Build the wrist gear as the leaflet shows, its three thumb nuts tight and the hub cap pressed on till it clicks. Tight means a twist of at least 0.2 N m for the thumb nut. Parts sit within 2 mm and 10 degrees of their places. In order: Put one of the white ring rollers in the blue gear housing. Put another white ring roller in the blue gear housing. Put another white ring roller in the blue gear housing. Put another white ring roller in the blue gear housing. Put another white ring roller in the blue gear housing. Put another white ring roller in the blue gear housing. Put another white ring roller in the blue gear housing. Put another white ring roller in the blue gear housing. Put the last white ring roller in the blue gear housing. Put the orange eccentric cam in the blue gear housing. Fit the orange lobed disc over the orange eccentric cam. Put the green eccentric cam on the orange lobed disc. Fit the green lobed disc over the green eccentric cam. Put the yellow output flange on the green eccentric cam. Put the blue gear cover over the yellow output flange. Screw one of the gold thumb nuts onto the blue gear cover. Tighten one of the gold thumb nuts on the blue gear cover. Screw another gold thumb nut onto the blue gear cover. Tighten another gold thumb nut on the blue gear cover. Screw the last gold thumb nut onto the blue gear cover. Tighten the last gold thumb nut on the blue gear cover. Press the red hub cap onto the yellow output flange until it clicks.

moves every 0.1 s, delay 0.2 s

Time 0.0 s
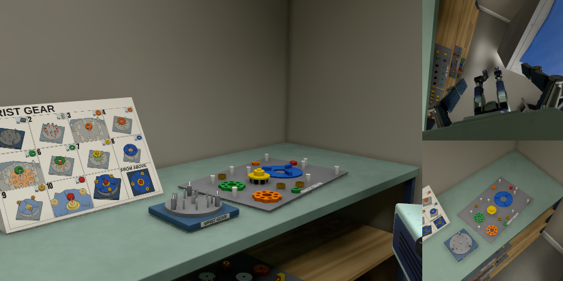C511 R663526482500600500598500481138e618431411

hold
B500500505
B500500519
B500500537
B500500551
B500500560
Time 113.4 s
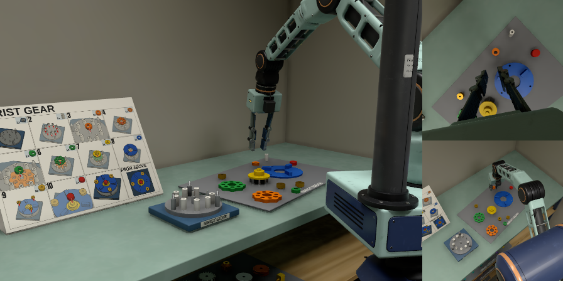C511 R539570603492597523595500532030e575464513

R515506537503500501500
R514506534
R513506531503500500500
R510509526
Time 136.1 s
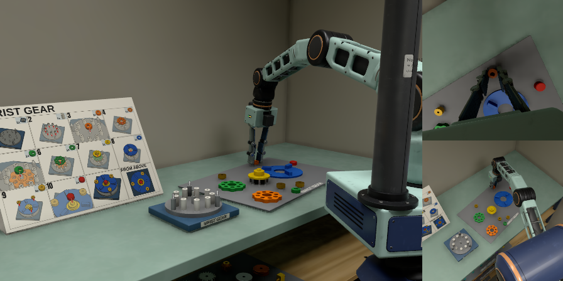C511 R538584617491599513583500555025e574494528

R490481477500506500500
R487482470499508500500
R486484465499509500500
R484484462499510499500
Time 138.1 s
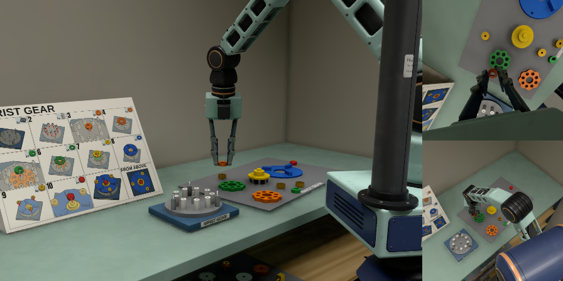C511 R505568541501599515600500498025e555447479

R484500462499508500500
R485502462500507500500
R484502460500508500500
R482501461499508500500
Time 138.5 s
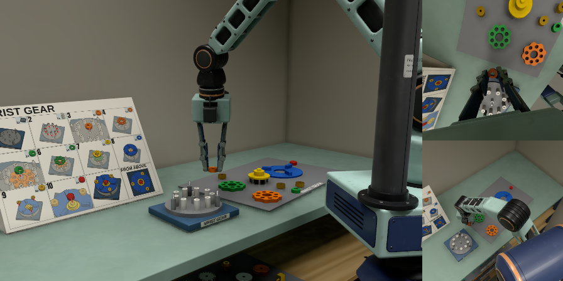C511 R499568524502599515599500485025e552445470

R481500464499508500500
R484501469500507500500
R489504473500505500500
R494506483499503500500
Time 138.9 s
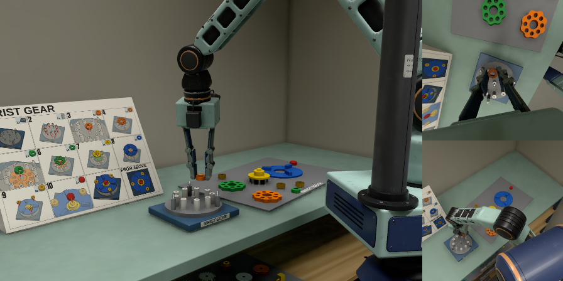C511 R492568509504599515597500475025e549445464

R497507492499502500500
R499505498
R500503500
hold
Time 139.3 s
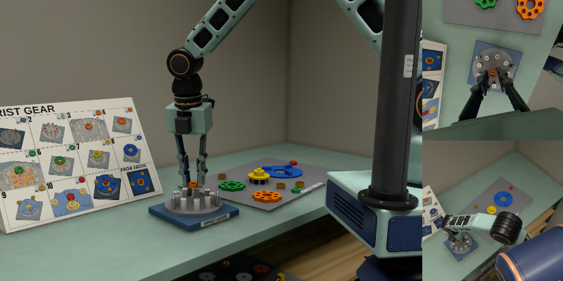C511 R488571501505599514595500469025e546447461

hold
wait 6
R500501500501501500500
R501502500501502500500
R501502500500502500500
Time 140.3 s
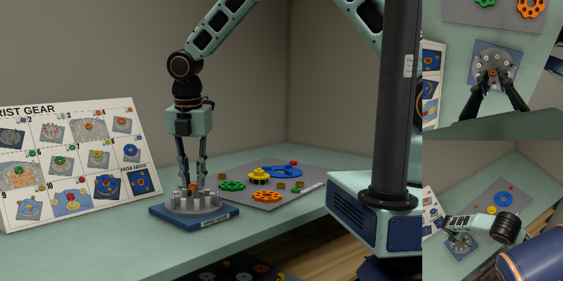C511 R488571501505599514595500469025e546447461

R501502501
R500503501
R500505500
R500505500
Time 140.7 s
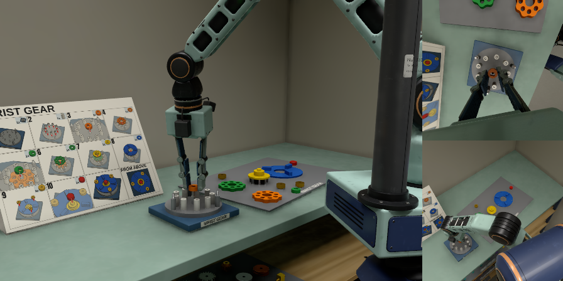C511 R489572501505599514594500467025e545447461

R500505500
R500504500
R500504500
R500503500
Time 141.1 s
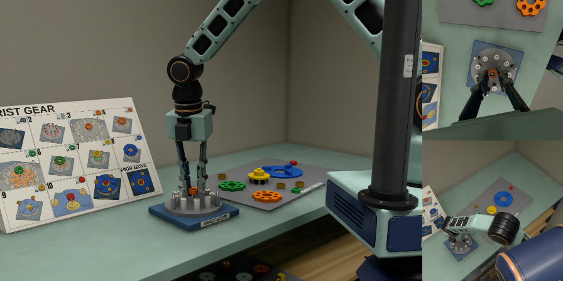C511 R489575501505599514594500467025e544448461

R500502500
hold
hold
hold
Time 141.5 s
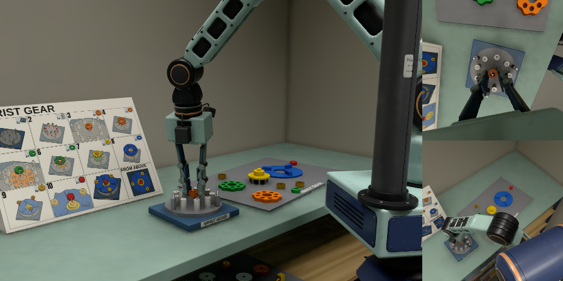C511 R489576501505599514594500467025e544448461

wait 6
R500501499
hold
R500502500
R500502500
R500503500
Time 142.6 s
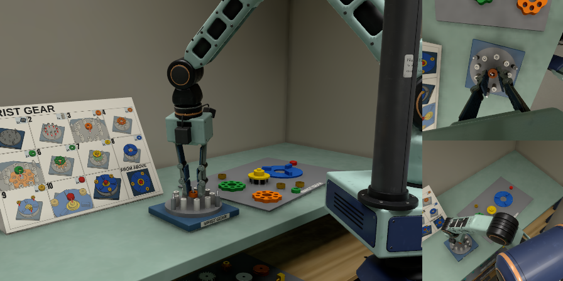C511 R489576501505599514594500467025e543448461

R500504500
R500503499
R500502499
hold
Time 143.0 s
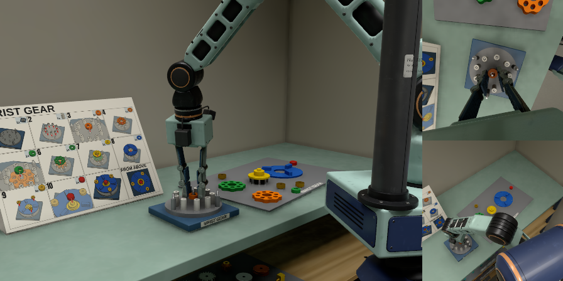C511 R489577501505599514594500467025e543449461

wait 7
R500502499
R500504499
R500505500
R500505500
